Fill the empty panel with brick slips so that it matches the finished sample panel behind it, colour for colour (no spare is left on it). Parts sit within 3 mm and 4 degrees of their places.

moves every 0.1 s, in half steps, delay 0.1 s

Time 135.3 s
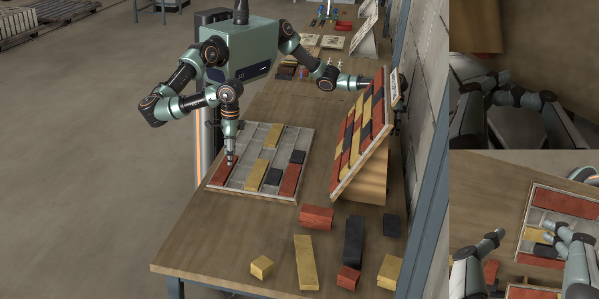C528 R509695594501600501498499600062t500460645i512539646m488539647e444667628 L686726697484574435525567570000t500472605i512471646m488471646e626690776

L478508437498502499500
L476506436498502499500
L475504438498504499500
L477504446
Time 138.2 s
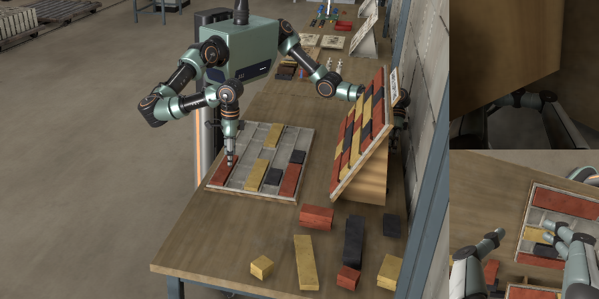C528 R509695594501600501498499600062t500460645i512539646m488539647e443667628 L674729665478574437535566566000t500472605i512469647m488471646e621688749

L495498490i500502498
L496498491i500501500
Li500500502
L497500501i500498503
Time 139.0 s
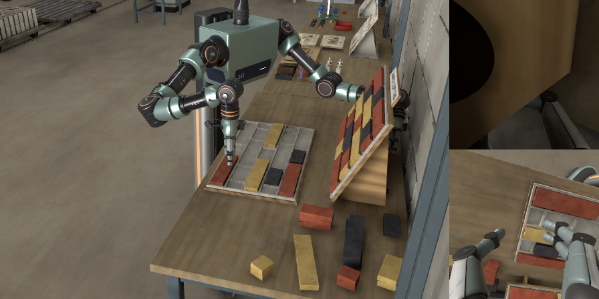C528 R509695594501600501498499600062t500460645i512539646m488539647e443667628 L673729662478574437535566566000t500472605i512472648m488471646e621687747

L500498507i500493498
L501500510i500495497
L501504510i500496497
L502508508i500503498
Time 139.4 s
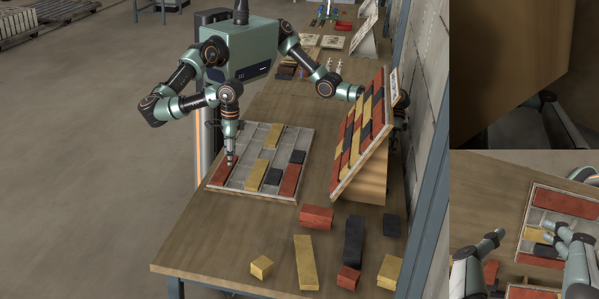C528 R509695594501600501498499600062t500460645i512539646m488539647e443667628 L673729663478574437535566566000t500472605i512465647m488471646e621687748

L501508505i500505500
L500506504
L499504502i500504501
L499504502i500503501
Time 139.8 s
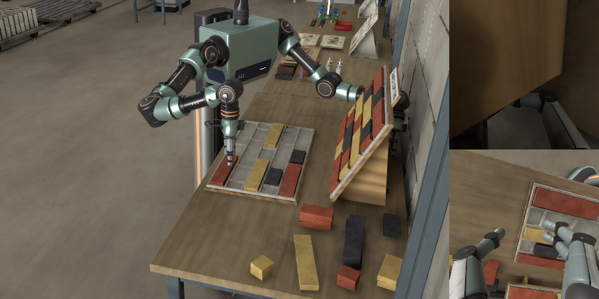C528 R509695594501600501498499600062t500460645i512539646m488539647e443667628 L674731664478574437535566566000t500472605i512468646m488471646e621688748

Li500506502
Li500508502
Li500511501
L499500502500500500500i500512499
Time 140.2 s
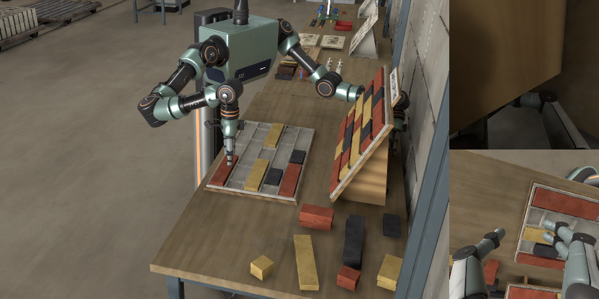C528 R509695594501600501498499600062t500460645i512539646m488539647e444667628 L674731664478574436535567566000t500472605i512468648m488471646e621687748

Li500513497
Li500511496
Li500507497
L500504504i500504497
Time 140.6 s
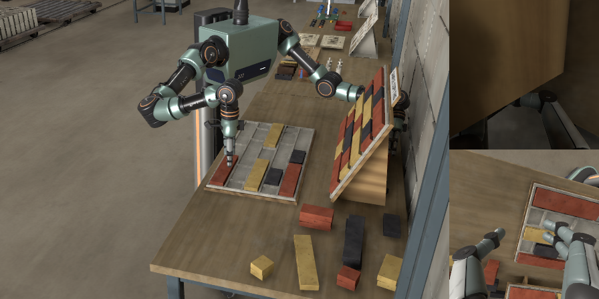C528 R508695594501600501498499600062t500460645i512539646m488539647e444667628 L674730663478573436535567565000t500472605i512472648m488471646e621687748

Li500503497
L500502504503500499500i500502497
L498504503i500502498
L498504503i500502500
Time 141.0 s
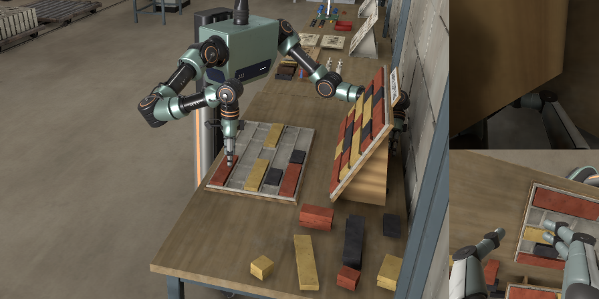C528 R509695594501600501498499600062t500460645i512539646m488539647e443667628 L674731664478574437535567566000t500472605i512471645m488471646e621687748

L498506503i500502502
L498508503i500504503
Li500507503
Li500508503
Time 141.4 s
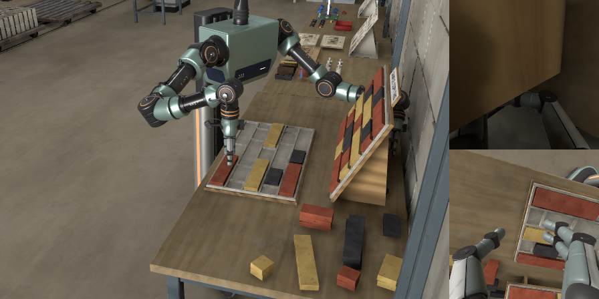C528 R509695594501600501498499600062t500460645i512539646m488539647e444667628 L674731664478574436535567566000t500472605i512469647m488471646e621687748

Li500510502
Li500510500
Li500510497
L499514502503498499500i500506497
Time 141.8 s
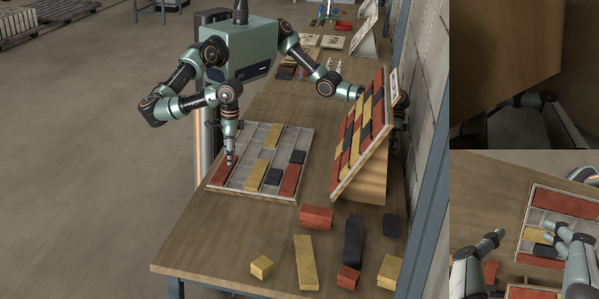C528 R508695594501600501498499600062t500460645i512539646m488539647e444667628 L674731664478574436535567565000t500472605i512471649m488471646e621687748

L501514505i500502497
L506512509504494498500i500502497
L509510508502492497500i500504497
L512508507501492498500i500509497
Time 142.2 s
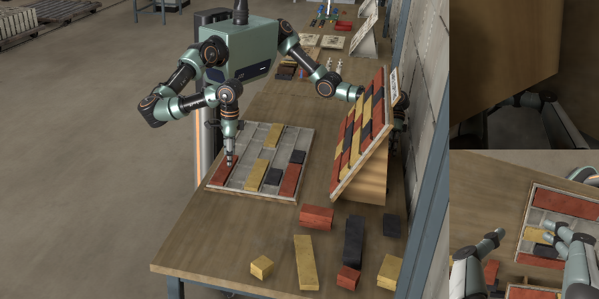C528 R508695594501600501498499600062t500460645i512539646m488539647e444667628 L675732665479574436533567567000t500472605i512466646m488471646e621688749

L514506508501492498500i500514497
L515504509503490499500i500516498
L515506509503490499500
L515508509503490499500
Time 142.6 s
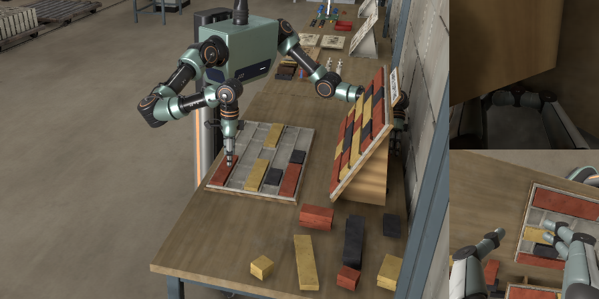C528 R508695594501600501498499600062t500460645i512539646m488539647e444667628 L677732665483574435529567568000t500472605i512467645m488471646e621688750

L514510508501490498500
L514510508501492498500i500514498
L510500504500494500500i500507499
hold
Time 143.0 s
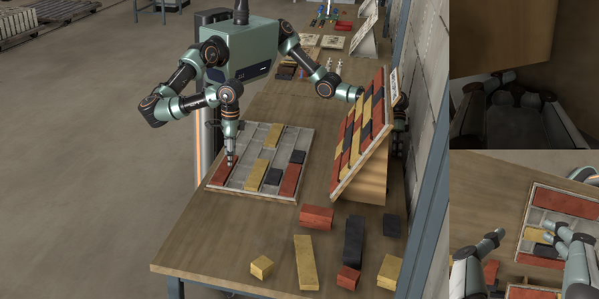C528 R509695594501600501498499600062t500460645i512539646m488539647e444667628 L680733666487574434526566570000t500472605i512480644m488471646e621689751

hold
hold
hold
Li500500501m500492500
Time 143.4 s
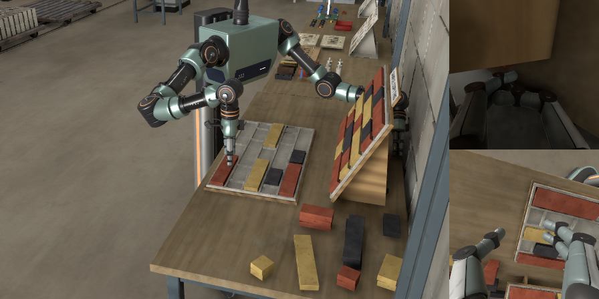C528 R509695594501600501498499600062t500460645i512539646m488539647e443666628 L680733666488574434525566571000t500472606i512481644m488471646e621689751

Li500480504m500480501
Lm500480501
Li500480503m500480500
Li500480500m500479497
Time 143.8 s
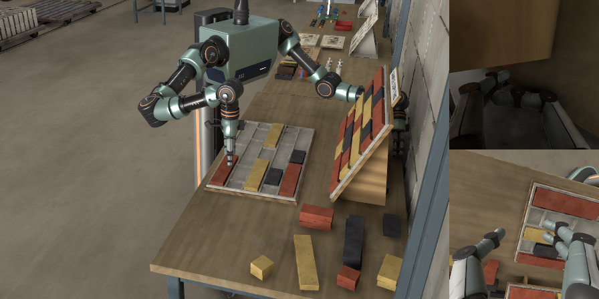C528 R509695594501600501498499600062t500460645i512539646m488539647e443667628 L680733666488574434525566571000t500472605i512466648m488453648e621689751

Li500479499m500479496
Li500479498m500480495
Lt500500499i500479496m500481493
Lt500501496i500480494m500484494
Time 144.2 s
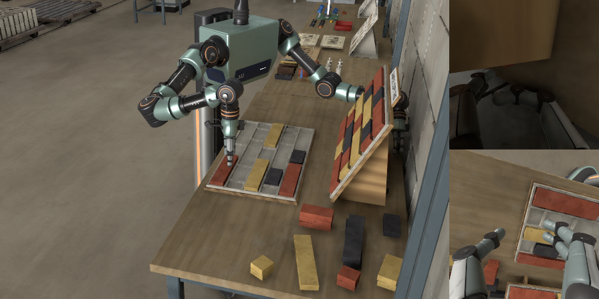C528 R509695594501600501498499600062t500460645i512539646m488539647e443667628 L680733666488574434525566571019t500472605i512442647m488429644e621689751

Lt500501497i500480493m500488495
Lt500501497i500483494m500492497
Lt500501497i500488496m500494498
L500496504t500501498i500491497m500494498
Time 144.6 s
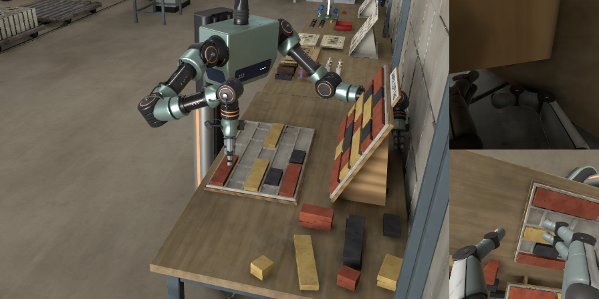C528 R509695594501600501498499600062t500460645i512539646m488539647e443667628 L680733666488574434525566571039t500473601i512420640m488415638e621689751

L500488507i500493497m500495498
L503482511502498501500t500500501i500493497m500495498
L506476520t500499502i500493497m500495498
L508474533499500502500t500499502m500495497
